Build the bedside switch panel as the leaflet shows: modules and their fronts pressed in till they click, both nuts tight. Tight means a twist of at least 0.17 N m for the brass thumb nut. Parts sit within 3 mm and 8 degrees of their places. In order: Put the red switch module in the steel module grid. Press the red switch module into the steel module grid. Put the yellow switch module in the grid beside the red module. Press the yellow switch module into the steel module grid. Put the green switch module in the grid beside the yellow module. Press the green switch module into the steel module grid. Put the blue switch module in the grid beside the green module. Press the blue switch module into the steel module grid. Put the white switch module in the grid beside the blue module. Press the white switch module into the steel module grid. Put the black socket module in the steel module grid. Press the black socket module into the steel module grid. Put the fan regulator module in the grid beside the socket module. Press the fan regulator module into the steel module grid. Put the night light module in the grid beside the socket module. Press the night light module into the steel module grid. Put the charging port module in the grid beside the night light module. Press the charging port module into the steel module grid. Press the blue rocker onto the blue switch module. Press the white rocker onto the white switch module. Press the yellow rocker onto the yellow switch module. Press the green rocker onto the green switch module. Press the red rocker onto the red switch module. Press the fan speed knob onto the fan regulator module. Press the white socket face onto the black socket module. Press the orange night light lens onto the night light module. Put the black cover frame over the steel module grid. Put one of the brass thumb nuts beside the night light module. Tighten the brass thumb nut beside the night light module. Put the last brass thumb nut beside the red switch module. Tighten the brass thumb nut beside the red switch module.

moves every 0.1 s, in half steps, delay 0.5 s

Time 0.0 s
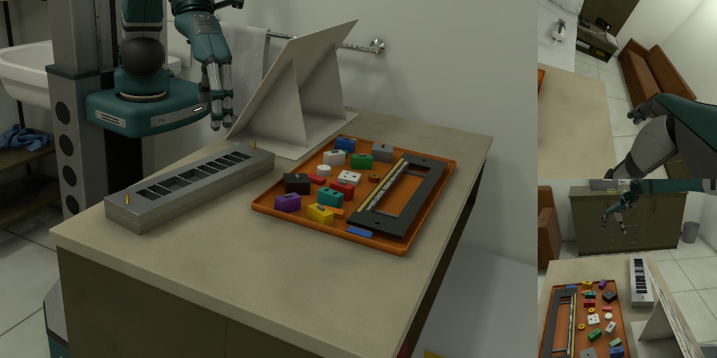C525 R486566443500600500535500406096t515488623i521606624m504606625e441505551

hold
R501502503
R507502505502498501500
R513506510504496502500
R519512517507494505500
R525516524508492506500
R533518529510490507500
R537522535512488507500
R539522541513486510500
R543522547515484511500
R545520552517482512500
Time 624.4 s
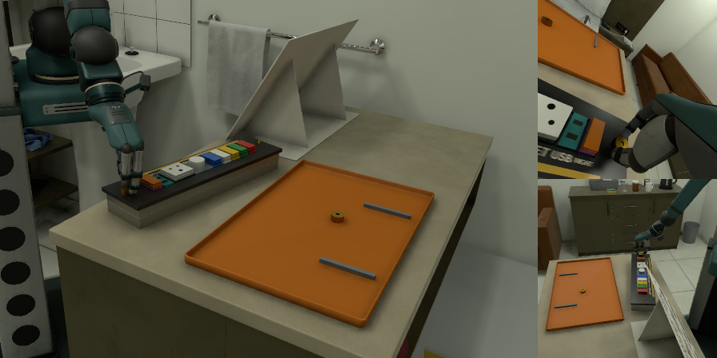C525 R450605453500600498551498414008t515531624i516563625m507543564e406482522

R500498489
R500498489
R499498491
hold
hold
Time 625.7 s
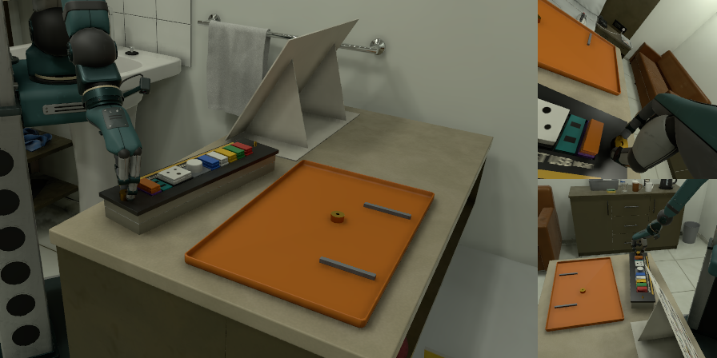C525 R451605448501600498549498413008t516530624i516562625m507544563e407483519

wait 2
Rt501508498i501492498m500500501
Rt500496500i500504500m500500502
Rt499496500i502504500m500500503
Rt494498500i506503500m500500503
Rt488502500i511499500
R500500500t486506500i512495500m500500502
Rt491507500i509493500
Rt500510500i501491499m500500502
Rt508514498i494486496
Rt513516497i492484494
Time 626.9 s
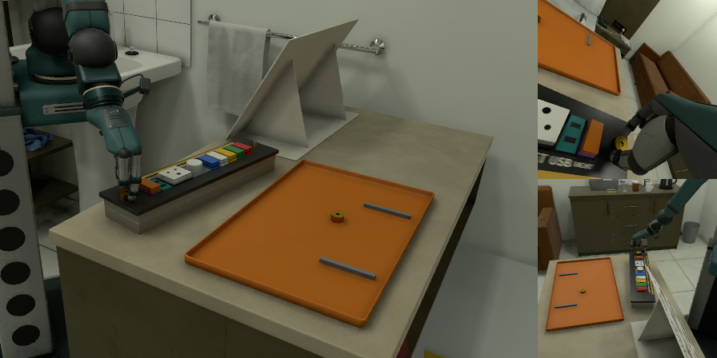C525 R451605448501600498549498413014t514527624i518566625m507544566e407483519

Rt515511498i494489496
Ri494489496
Rt514511497i493489495m500500501
Rt514513496
Rt514515495i494487494
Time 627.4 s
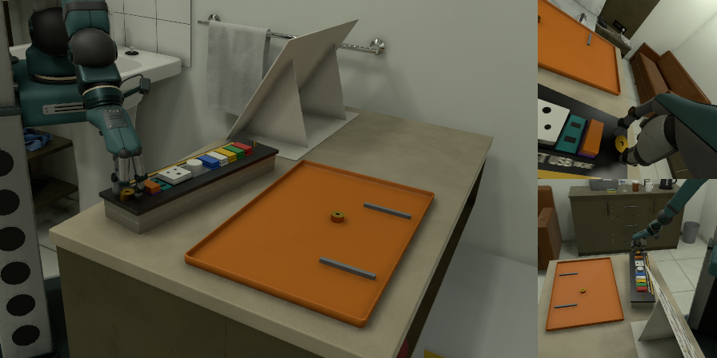C525 R451605448501600498549498413001t502535625i529557625m507544569e407483519

hold
Rt513517494i496485494
Rt512518494
hold
Rt506500500i497502500
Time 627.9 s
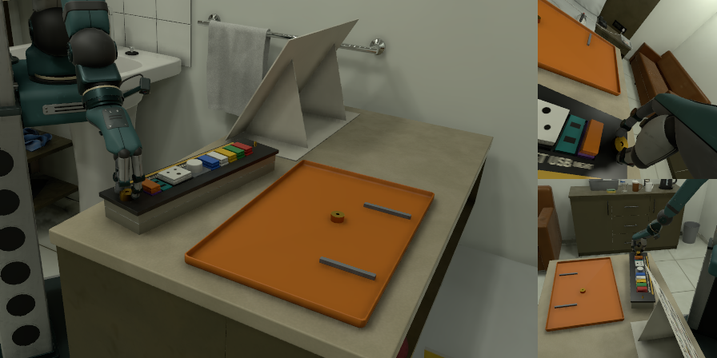C525 R451605448501600498549498413005t506532625i525559625m507544569e407483519

Rt505497500i497505500
Rt504497499i498505499
Rt497498499i503503499
Rt490501500i510500500
Rt486505500i514496500
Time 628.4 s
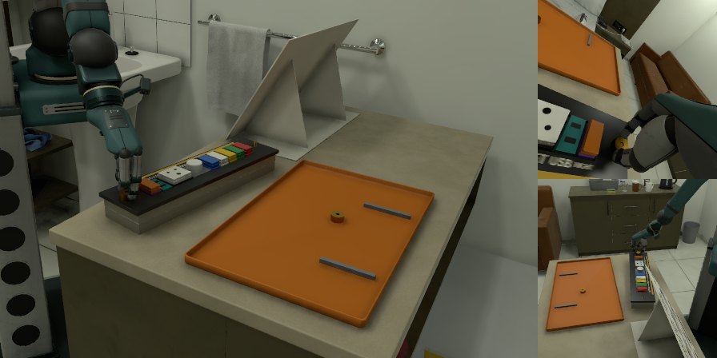C525 R451605448501600498549497413009t512529625i517561625m507544570e407483519

Rt487507500i512493500
Rt495509499i504492499
Rt505512499i496488498
Rt512515498i493485496
Rt515511499
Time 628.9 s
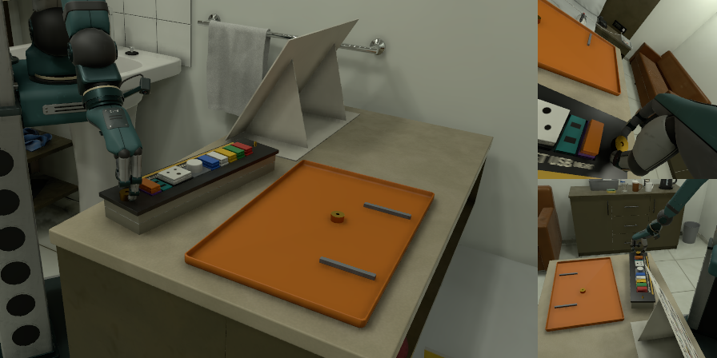C525 R451605448501600498549498413014t512526624i519566625m507544570e407483519

Ri494489496
Rt514511497i494489495
Rt514512497i494489495
Rt514513496i494489494
Rt515514496i494488494
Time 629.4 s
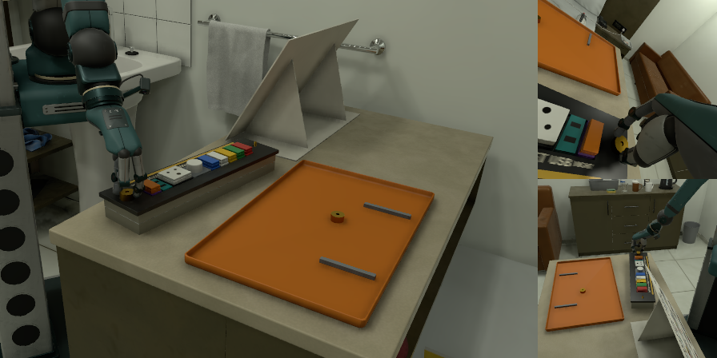C525 R451605448501600498549498413001t503535624i528556625m507544570e407483519

hold
Rt515515495i496487494
hold
Rt508499500i497503500
Rt508496500i499505500
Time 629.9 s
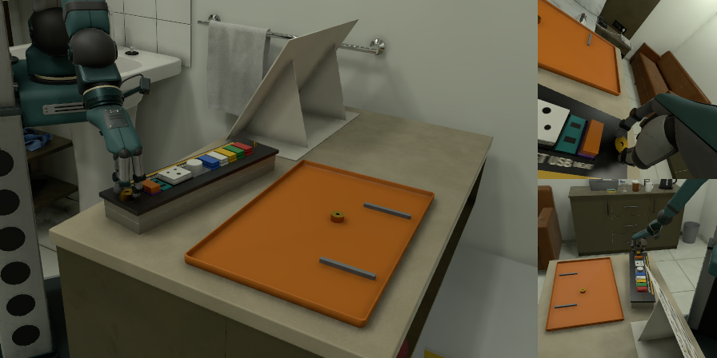C525 R451605448501600498549498413003t504533624i525558625m507544570e407483519

Rt507495500i500506500
Rt502498500i502503500
Rt495501500i506500500
Rt490504500i509497500
Rt490506500i510494500
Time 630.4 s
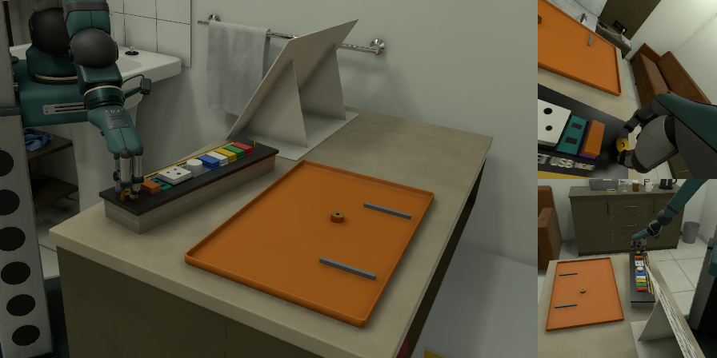C525 R451605448501600498549498413007t506530624i519561625m507544570e407483519

Rt494507500i505494500
Rt503510500i499490499
Rt510514498i493486496
Rt513516497i492485494
Rt514511499i493488496
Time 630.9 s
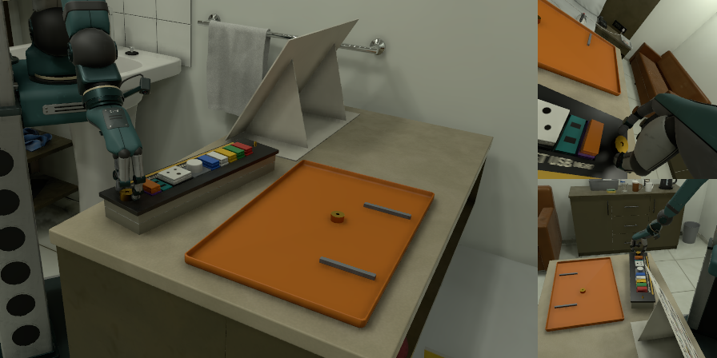C525 R451605448501600498549498413012t507527624i525565625m507544570e407483519

Rt513511498
Rt513512498i495488496
Rt513512497i495488495
Rt514513497i495488494
Rt514513496
